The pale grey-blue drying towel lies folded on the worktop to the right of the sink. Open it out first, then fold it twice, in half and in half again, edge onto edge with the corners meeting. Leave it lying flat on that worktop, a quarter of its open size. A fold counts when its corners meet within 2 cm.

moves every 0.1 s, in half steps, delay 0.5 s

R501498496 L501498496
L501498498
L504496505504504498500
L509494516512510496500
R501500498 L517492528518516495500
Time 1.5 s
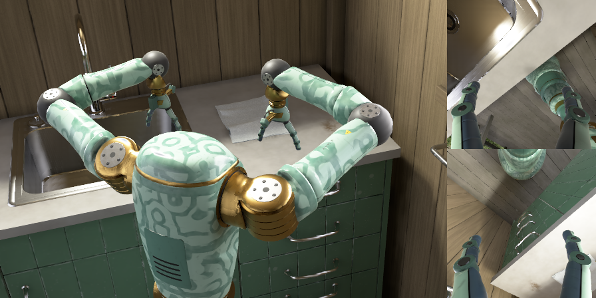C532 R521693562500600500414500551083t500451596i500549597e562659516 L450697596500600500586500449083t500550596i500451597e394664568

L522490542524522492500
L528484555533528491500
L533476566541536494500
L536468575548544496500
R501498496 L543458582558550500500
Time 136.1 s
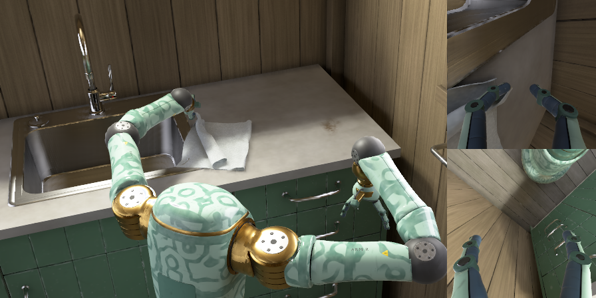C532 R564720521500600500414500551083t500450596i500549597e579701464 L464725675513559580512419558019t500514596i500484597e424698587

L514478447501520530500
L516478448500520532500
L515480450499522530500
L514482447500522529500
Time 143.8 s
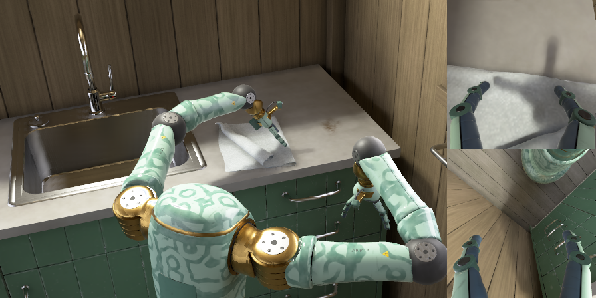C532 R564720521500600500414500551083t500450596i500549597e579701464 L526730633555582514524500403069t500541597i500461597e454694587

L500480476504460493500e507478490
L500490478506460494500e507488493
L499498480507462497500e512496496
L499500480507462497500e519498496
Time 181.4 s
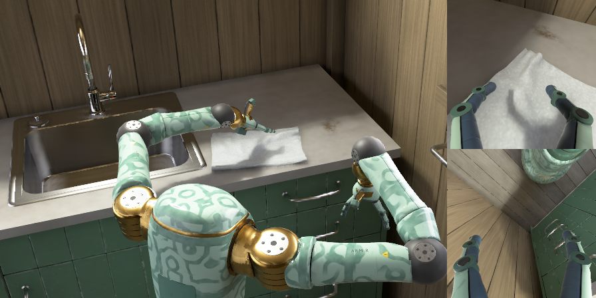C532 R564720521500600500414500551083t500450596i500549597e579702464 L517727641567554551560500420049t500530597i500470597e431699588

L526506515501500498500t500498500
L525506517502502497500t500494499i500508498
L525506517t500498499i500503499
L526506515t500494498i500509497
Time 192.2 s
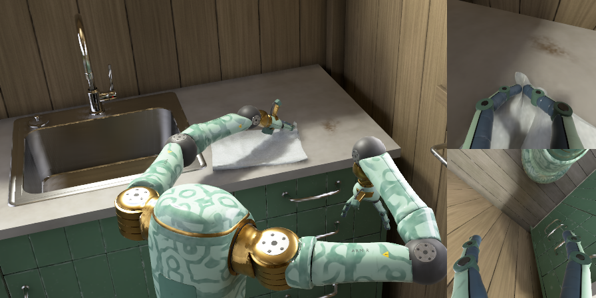C532 R564721521500600500414500551083t500450596i500549597e579702464 L536734653571549550558500418000t500507595i500496595e459709587

L498498496
hold
hold
hold
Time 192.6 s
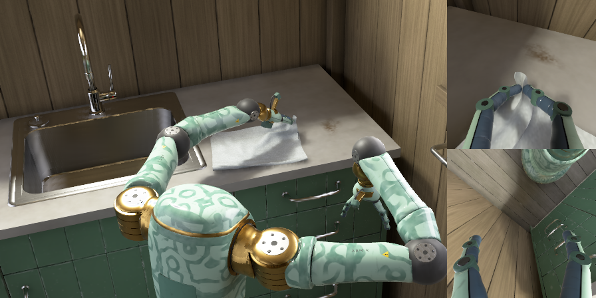C532 R564720521500600500414500551083t500450596i500549597e579702464 L535727650571549550558500418000t500506595i500496595e455705588

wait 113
R484500542507490497500t500505500i500493500 L497506501497498498500
R469502585512480496500t500512500i500488500 L497512505492494497500
R461504604514478497500t500512500i500489500 L498516511489494498500
R462504602515478496500t500510499i500490499 L497516508491494496500
R463504601515476496500t500507500i500489500 L497514505491492496500
R462502600515476496500t500505500i500489500e488492586 L498514503489492498500
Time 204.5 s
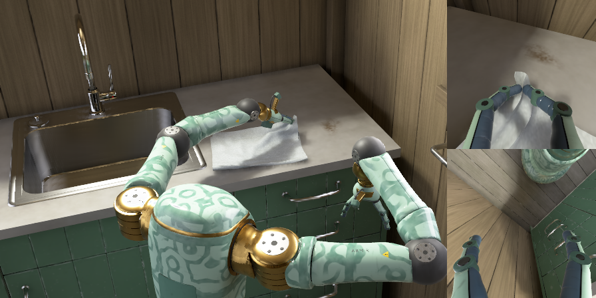C532 R564720521500600500414500551083t500451596i500549597e579702464 L535727650571549550558499418000t500507595i500496595e455705588

R462502602517476497500t500505500i500489500e480492586 L498514503489494498500
R462504602517478497500t500505500i500495500 L496514499491494496500
R463504601515478496500t500506500i500496500 L497512493
R464502599515476496500t500502500 L498506489
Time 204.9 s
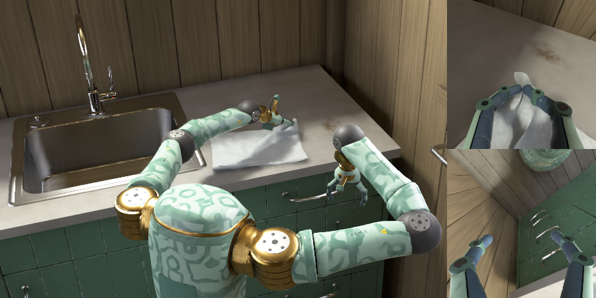C532 R555722547502599512406498533058t500465596i500534597e580700487 L535731653570551550562491422000t500507595i500496595e459707587

R464504599515476496500t500507499i500482495 L497504486
R464506599515478496500t500504500i500499500 L497504483
R469508595514484497500t500514497i500483495 L498504484
R475512587511490498500t500501500i500508501 L497502486
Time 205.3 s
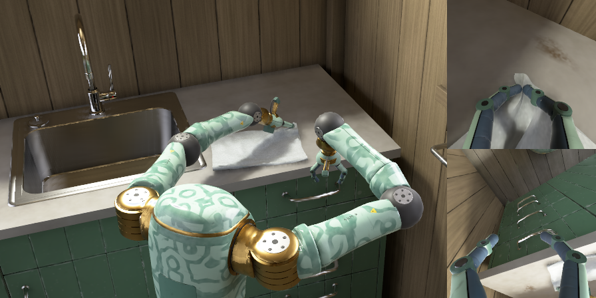C532 R549723566502598522402498518044t500470597i500525597e576699501 L535735654569553549565485425000t500507595i500496595e461709587

R481516579510494500500i500507501 L497502486e500492500
R484518574509498501500 L499502487e503494499
R487518573507500500500t500497501 L500500490
R487518569507500500500 L498502492
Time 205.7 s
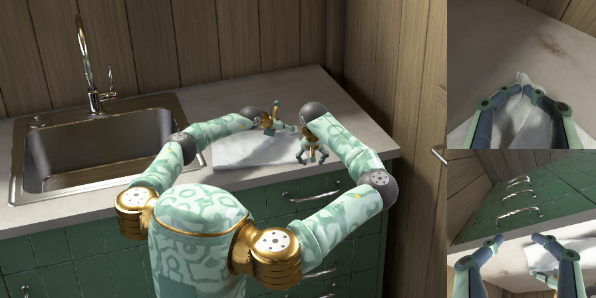C532 R541724589500595532400500501029t500476596i500517596e568699517 L535736652569553549565485425000t500507595i500496595e459709587

R492510540
R498504511
hold
R501498496
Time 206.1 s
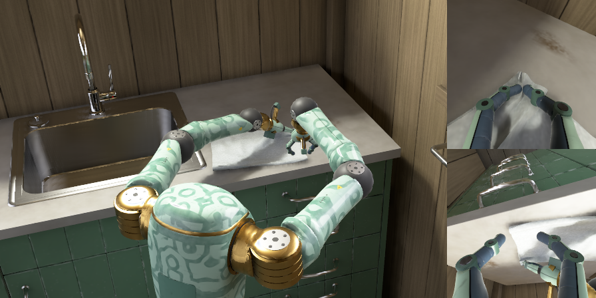C532 R538728606499592538400500498034t500477596i500522597e558701529 L536737650569553549565485425000t500507595i500496595e458707587

hold
hold
hold
hold
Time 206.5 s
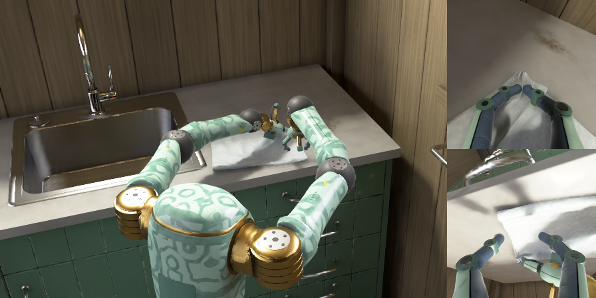C532 R536730614499591540400500498036t500476597i500523597e549702536 L535737650569553549565485425000t500507595i500496595e457707588

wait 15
R489510505
R482522512501498498500
R483524510
R489522502500498500500
R493516496
R498508489
R501502484
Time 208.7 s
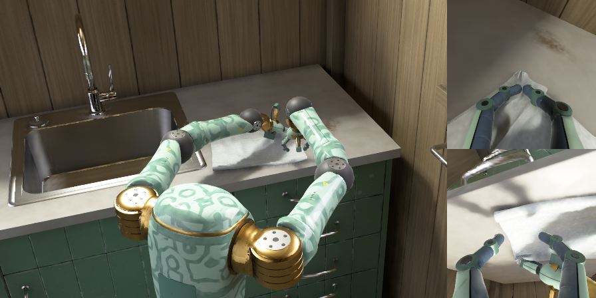C532 R535732616499591541400500497036t500476597i500523597e548703537 L535737650569553549565485425000t500507595i500496595e457707588

R502500482
R502498482e512494493
R500498483
R500498483
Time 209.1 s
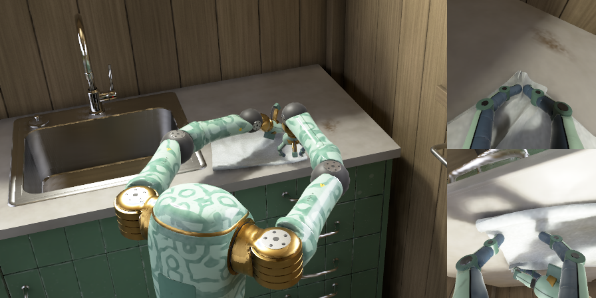C532 R533736616499591541400500496036t500476597i500523597e547705537 L535737650569553549565485425000t500507595i500496595e457707588

R501498484
R501498488
hold
hold
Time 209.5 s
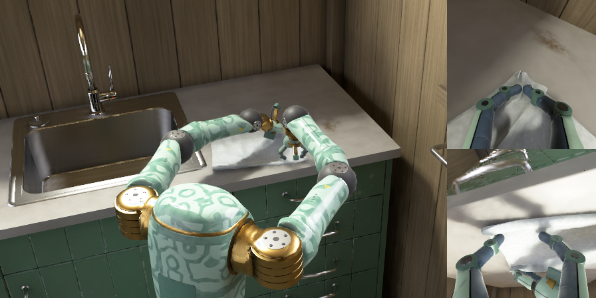C532 R534736614499591541400500496036t500476597i500523597e550705535 L535737650569553549565485425000t500507595i500496595e457707588

hold
hold
hold
R499496494
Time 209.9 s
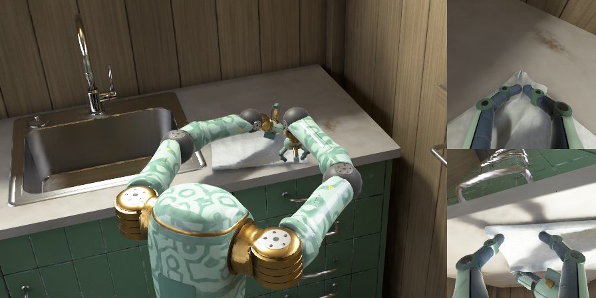C532 R534736611499591541400500496036t500476597i500523597e553705534 L535737650569553549565485425000t500507595i500496595e457707588

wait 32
R501490498
R501482503
R500486517
R499496530
R500506524
R500514510
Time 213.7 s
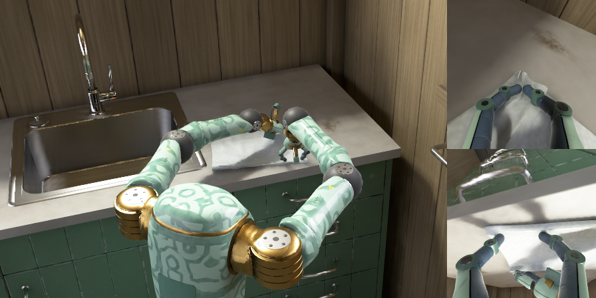C532 R533736611499591541400500496036t500476597i500523597e553705533 L535737650569553549565485425000t500507595i500496595e457707588

R501512496
R500508486
R501502481
R502500479
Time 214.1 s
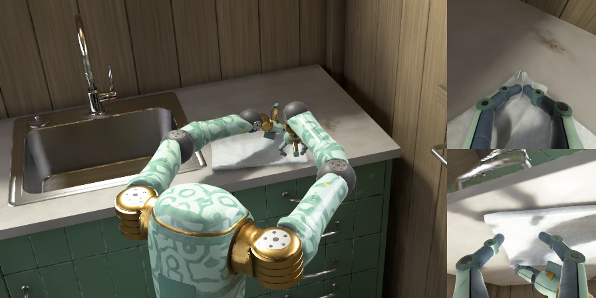C532 R534734615499591540400500496036t500476597i500523597e548703536 L535737650569553549565485425000t500507595i500496595e457707588

R500498478
R502498479
R502498479
R502498479
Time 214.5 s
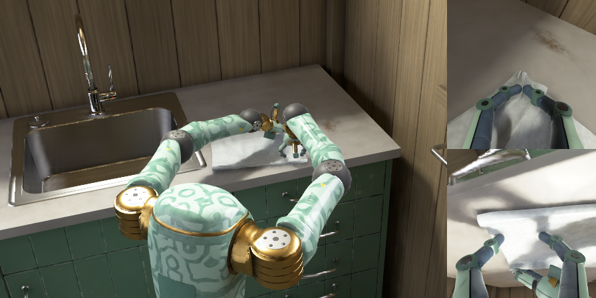C532 R534736616499591541400500496036t500476597i500523597e548705537 L535737650569553549565485425000t500507595i500496595e457707588

R500498486
hold
hold
hold
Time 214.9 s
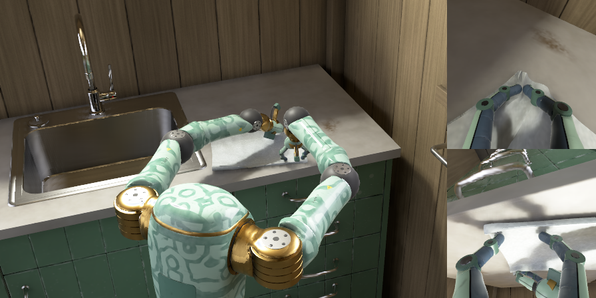C532 R534736612499591541400500496036t500476597i500523597e553705533 L535737650569553549565485425000t500507595i500496595e457707588

hold
R499492497 L499496494
R499482497 L499494494
R499470497 L499492494
R499466497 L499490494
R498476496
